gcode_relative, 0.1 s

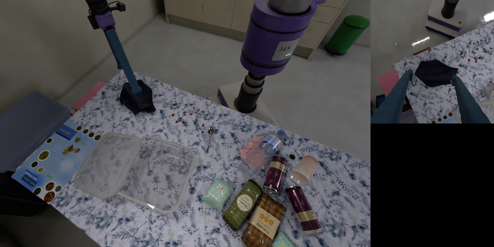R 84 -838 130, 0 -1 -100, 97 26 0, 180. Camera 794 -712 720, -52 10 -85, 27 96 -5

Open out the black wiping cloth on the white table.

G91 G1 X12.0 Y-2.2 Z-4.2 A0.0 B0.0 C-0.5 S139.8
